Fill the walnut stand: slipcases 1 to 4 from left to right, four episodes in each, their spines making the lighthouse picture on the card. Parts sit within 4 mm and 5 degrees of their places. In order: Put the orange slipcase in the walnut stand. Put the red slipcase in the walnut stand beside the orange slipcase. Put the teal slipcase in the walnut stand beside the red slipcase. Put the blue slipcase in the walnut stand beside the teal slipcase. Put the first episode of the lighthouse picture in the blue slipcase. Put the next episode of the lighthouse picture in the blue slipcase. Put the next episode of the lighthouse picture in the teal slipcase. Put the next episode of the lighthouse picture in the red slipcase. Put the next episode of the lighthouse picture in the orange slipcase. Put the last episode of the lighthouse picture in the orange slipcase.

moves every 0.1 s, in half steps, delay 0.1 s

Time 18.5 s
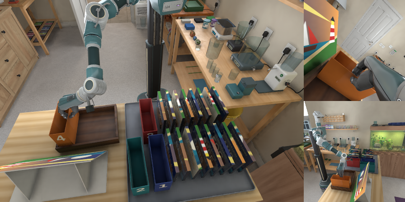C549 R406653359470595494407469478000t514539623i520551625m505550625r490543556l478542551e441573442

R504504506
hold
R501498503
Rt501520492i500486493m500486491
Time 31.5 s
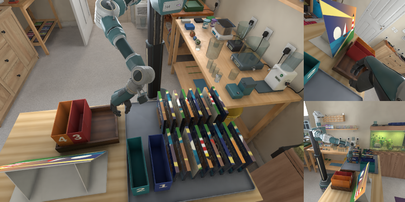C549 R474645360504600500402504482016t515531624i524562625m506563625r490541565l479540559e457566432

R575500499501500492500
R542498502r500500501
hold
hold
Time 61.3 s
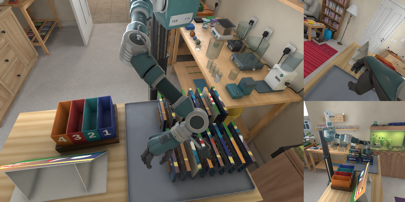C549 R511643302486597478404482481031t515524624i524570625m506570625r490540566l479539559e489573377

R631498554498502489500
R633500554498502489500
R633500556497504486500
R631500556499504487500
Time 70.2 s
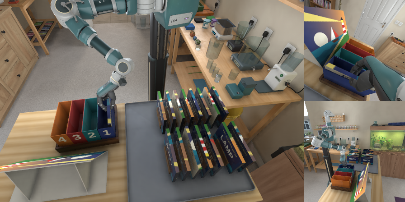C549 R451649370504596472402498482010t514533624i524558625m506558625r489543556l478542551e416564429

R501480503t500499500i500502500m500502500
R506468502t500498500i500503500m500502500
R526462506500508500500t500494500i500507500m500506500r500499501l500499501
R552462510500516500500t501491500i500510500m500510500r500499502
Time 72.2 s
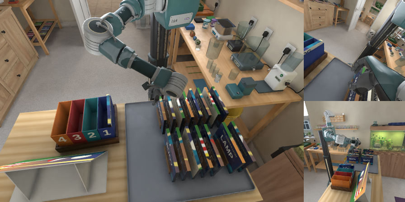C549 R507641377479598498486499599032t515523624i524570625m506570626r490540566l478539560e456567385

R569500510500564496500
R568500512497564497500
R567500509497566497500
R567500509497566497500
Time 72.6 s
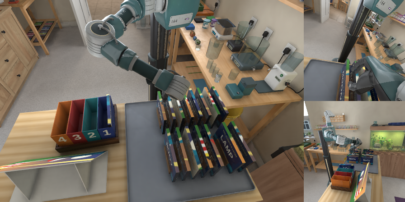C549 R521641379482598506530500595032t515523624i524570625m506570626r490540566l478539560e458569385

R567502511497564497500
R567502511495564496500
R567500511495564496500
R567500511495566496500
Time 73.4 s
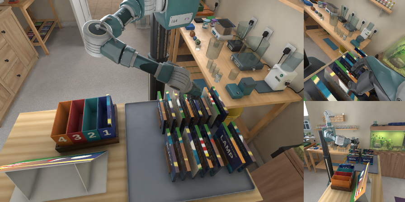C549 R548641382494599514593500536032t515523624i524570625m506570626r490540566l478539560e455569386

R572516513496540499500
R551526512496520499500
R526522506
R507510503
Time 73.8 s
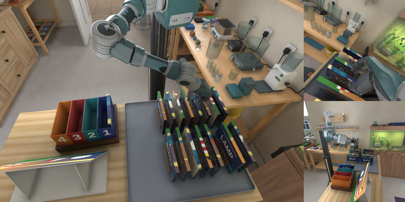C549 R561644383498599513599500513032t515523624i524570625m506570626r490540566l478539560e462568383

hold
hold
hold
hold
R499524502t500502500i500497500m500497500
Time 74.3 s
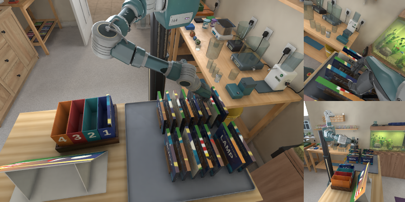C549 R561645383498599513599500513032t515523624i524570625m506570626r490540566l478539560e463569382

R496546500t500508500i500491500m500491500
R495540502t500511500i500488500m500488500
R499514502t500511500i500494500m500494500
R503500503498502499500t500503500i499494500m500495500
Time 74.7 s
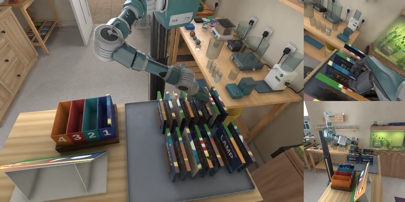C549 R560651383498599513599500513018t515530624i524563626m506563626r490540566l478539560e464572383

Rt500499499i499498499m500498499
R500496504t501508497i499493498m500493497r500500499l500500499
R501486503t502519493i498491496m499491495r500500497l501500497
R501458503t503524491i498489496m499490495
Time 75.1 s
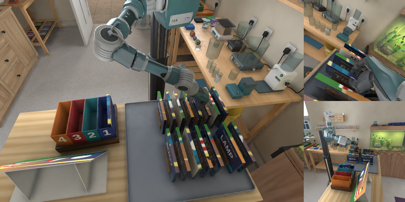C549 R561651383499599512599500513011t515532624i524558625m506558625r490540566l478539559e464572383

R502426501m499490495r500500497
R502392501r500500497l500500498
R501374503l500500498e481440503
R499366502t502521492r500500497l500500498
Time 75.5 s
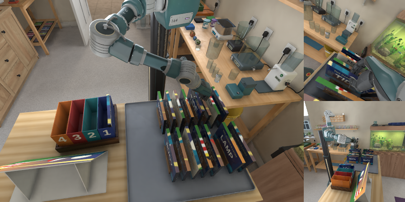C549 R561638383499599512599500513008t515534623i523558625m506558625r490540562l479540556e461566383

R493370502t502520493m500491496r500500497l501501498
R460392497t502519493i499490496l500501498
R422420491t502518494i499491497r500501498l500501498
R388458489t502517494m499492496l500500498
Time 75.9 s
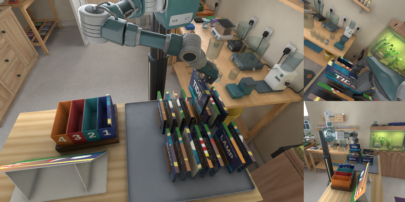C549 R558613383499599512599500513008t515534624i524558625m507558625r491540559l479540554e455555386

R375482485500498500500t502516494i498492497r499501499l500501498
R368498485501496503500m499492497r499501499
R371500484t502515495
R371500484499496502500t502516495r500501499
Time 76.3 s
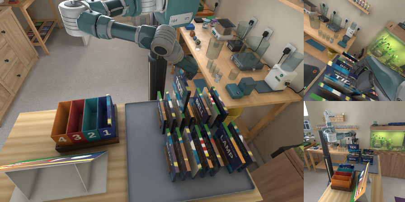C549 R533608380499599512599500514009t515534624i524558625m506558625r490541557l478541551e436557399

R370500486r500501499
R368500485499496502500
R368502485
R369502483499496502500
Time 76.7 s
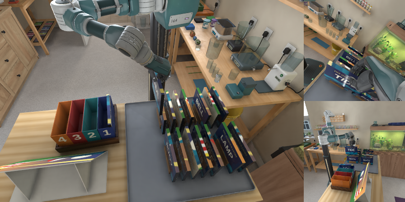C549 R507608376498599511599500516009t515534624i524558625m506558625r490542556l478542551e422560416

R367500482
R367500482499496504500t501515495i499493498m499493497r500501500
R367500482
R368500485499496502500
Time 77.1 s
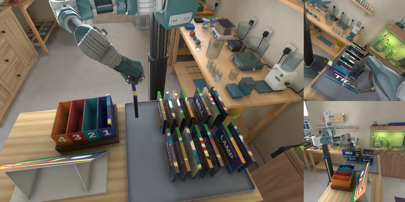C549 R480608373498599510598500518009t515534624i524558625m506558625r490542556l478542551e416561429

R368500485t501514495
R371504484499498502500
R381512486499498504500
R422530491
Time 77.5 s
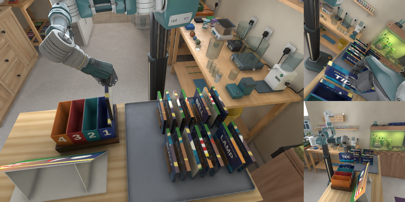C549 R454608369498600509598500519009t515534624i524558625m506558625r490543556l478542551e414561435

R465544497
R494534500
R501514503
hold
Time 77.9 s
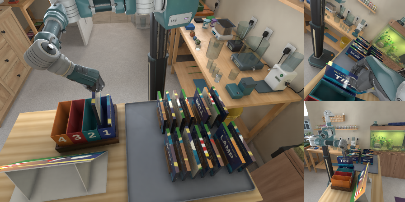C549 R443615368497600509598501520009t515534624i524558625m506558625r490543556l478542551e413561435

hold
hold
hold
R509504504500500496500
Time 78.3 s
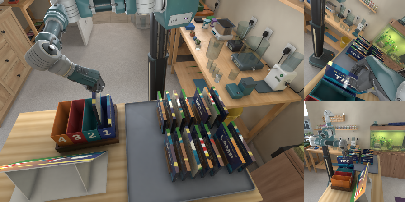C549 R444615368496600509598502520009t515534624i524558625m506558625r490543556l478542551e413561435

R519508505497502490500
R521510506497502490500
R517506507498502493500
R509508506
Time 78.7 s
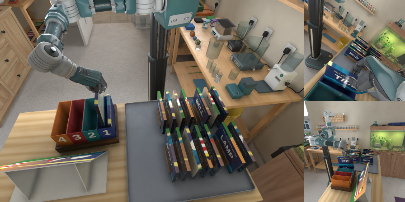C549 R446616368501600508598498519009t515534624i524558625m506558625r490543556l478542551e413561436

R503512508
R501518509
R501524509
R504540501504500500500
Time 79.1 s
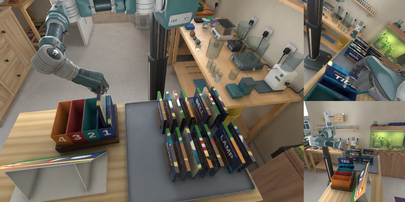C549 R447619369503600508598496519009t515534624i524558625m506558625r490543556l478542551e413561436

R505556493509500499500
R503566488510500497500
R500568489506500496500
R499566497
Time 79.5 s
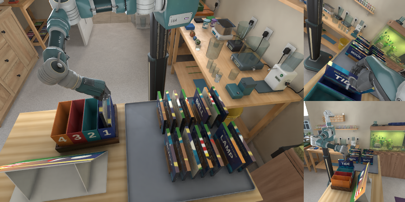C549 R448630368504599513598494518009t515534624i524558625m506558625r490543556l478542551e415561431

R499562504
R500548504499500497500
R501530503500500496500
R501512503
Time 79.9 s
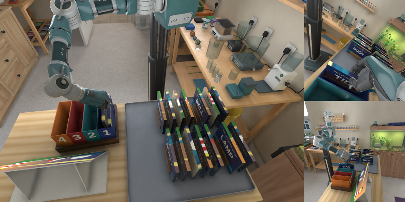C549 R447642367506599514598492518009t515534624i524558625m506558625r490543556l478542551e417563425

R501502503
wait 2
Rt501507498i499496498m500496498
R503500503t499500500i500499500m500499500
R503498503t500499500i500501500m500501500
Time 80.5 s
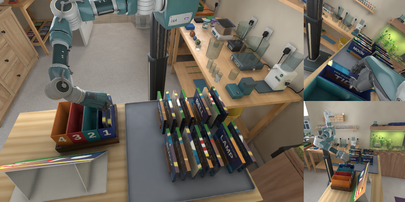C549 R447644367507599514598491518009t515534624i524558625m506558625r490543556l478542551e418563424

R503492503t500499500i500502500m500502500
R511478498500498500500t500499500i500503500m500503500
R527468491500492500500t500498500i500503500m500503500
R556472479500474500500t500492500i500510500m500509500r500500503l501498502
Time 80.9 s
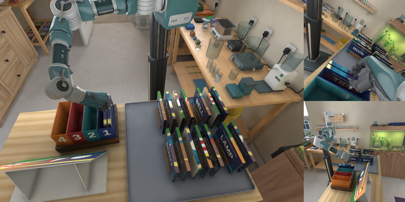C549 R448643367507599514598491519013t514532624i524560625m506560626r490543556l478542551e418563424

R576484470499456502500m500509500r500500504l501498506
R580492467499442502500r500499503l500499504
R572496470499438502500r500498505l500499503e562508413
R566496474499438502500r500498505l500500502
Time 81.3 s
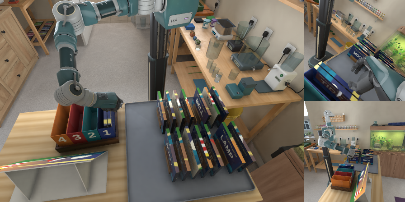C549 R460639361502599515590492544030t514524624i524569625m506570626r490543560l479540555e424565413

R564496478499438502500r500500503
R564498480499436502500r500500502l500500502
R564498478499436502500r500500502
R565498476498436499500l500500502
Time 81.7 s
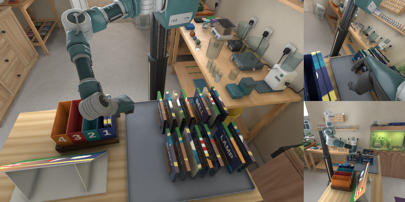C549 R473639355495599513563493578031t514524624i524570625m506570626r490541564l478539558e437566398

R565498476498438499500r500499501
R563498477497438501500e582496449
R563498477497438501500e585494452
R563498477497436501500e585496458
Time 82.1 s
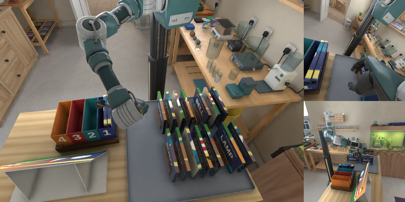C549 R486639350490599509523494597031t514524624i524570625m506571626r490540566l478539559e452567387

R564498478498436499500e580506467
R563498477498438499500e577504472
R563498477498438499500e581492474
R563500477497438501500e584482477
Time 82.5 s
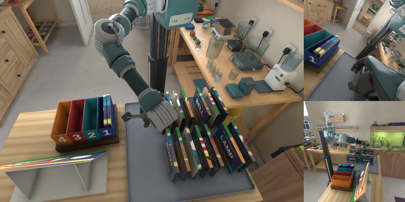C549 R498638344487599502480495598031t514524624i524570625m506571626r490540566l478539559e468566380

R563498477498436499500
R562498479498438499500
R560498478498438499500
R560500478498438499500
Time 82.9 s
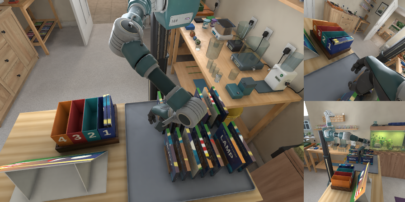C549 R510638339488599495440496580031t514524624i524570625m506571626r490540566l478539559e483563377

R561500477499436497500
R563500477499436497500
R563500477499436497500
R561502477499438497500
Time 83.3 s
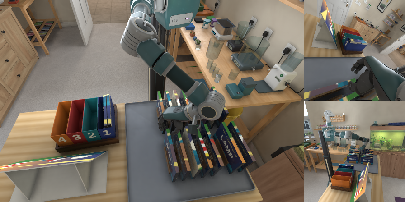C549 R523639333492599490412498547031t514524624i524570625m506571626r490540566l478539559e493562376

R561504475499438497500
R569506471499440497500
R576512472499444497500
R568522475498462499500
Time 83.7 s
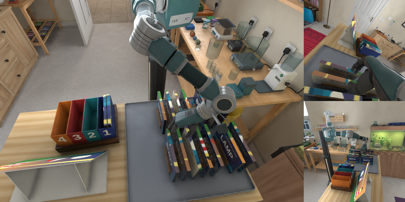C549 R535640327499599488400499505031t514524624i524570625m506571626r490540566l478539559e500561376

R552528482498482499500
R529520492
R511508500
R499498502498500499500
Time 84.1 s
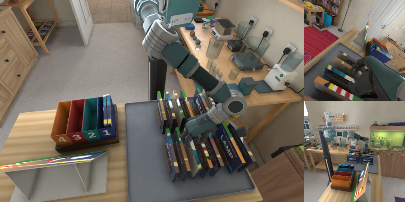C549 R547644323501599488401500487031t514524624i524570625m506571626r490540566l478539559e510565378

R499498504
hold
hold
R505526504t501502501i500497500m501496500
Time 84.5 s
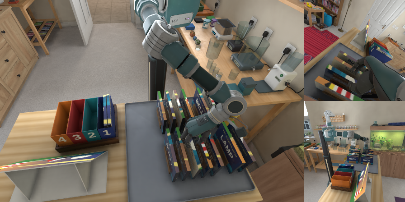C549 R546644323502599487401500487031t514524624i524570625m506571626r490540566l478539559e510565378

R507548503t501507501i500491500m501491500
R507544505502498501500t501511500i500488500m500487499
Rt500504499i499498499m500497499
Rt501513496i499494498m499494497r500500498l501500499
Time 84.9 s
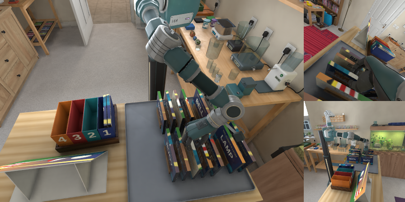C549 R547651323501599488401500487017t515530625i524562626m507562626r490540566l478539559e513570378

Rt500504500i500497500m500499500r499500500l501500500
R499494502t500499501i500497501m500501501
R501486503t500504499i499499499m500498499
R501456503t502516494i498495497m500493497r500501497l500500498
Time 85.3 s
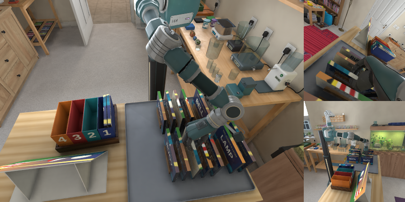C549 R547651323502599488401500487012t515533625i524560626m506561625r490540566l479539559e513570378

R501418503t503523490i498492496m499490495r501500497
R497382503i499490496m499490495l501500497
R490364509t502521491i499489496m499489495r500500497l501501498
R474360516500502500500t502522491i499487496m500488495l501501498
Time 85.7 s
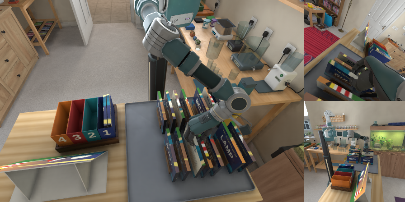C549 R547637322502599488401500486008t516537623i523560625m506560624r490540563l479539557e509561377

R453370527r500500497l500500498
R423400538500506500500i498487495r500500497l500500498
R401430549500514500500
R401464549502534501500t501521492i498489496r500501497l500501498e420462514
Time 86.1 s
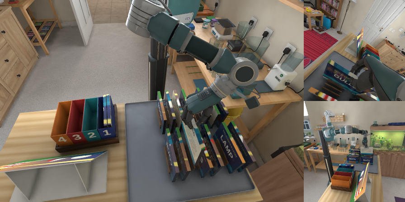C549 R538612327502599487401500488008t516536623i524560625m507559625r490540560l479540554e494545378

R416486544502552501500e451478511
R432498538501564503500t501520492m499490495l500501498
R437502535502568501500
R437500534502568501500i498490496m499490496r499501499
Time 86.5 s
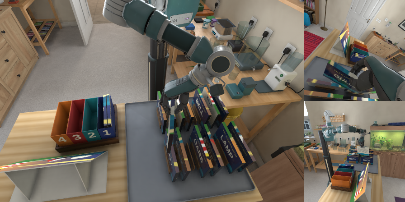C549 R520607336498599487402501518008t516536623i524559625m507559625r490541557l478541552e481540380

R436500533502568501500
R437500534502568501500t502519493r500502499
R437500534502568501500
R440498532502568501500i498491497
